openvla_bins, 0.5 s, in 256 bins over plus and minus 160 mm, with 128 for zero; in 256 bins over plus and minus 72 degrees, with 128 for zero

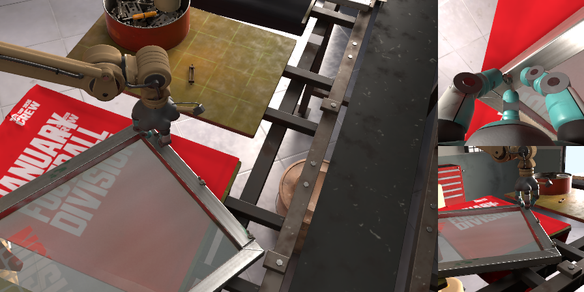R -150 -34 1181, -6 58 81, -52 68 -52, 26, tips 0 -22 120, 21 12 121, -21 12 122. Camera 1001, 6 -58 -81

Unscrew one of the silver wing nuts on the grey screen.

130 127 130 128 129 130 0 128 132 125 122 124 122 135 124 122
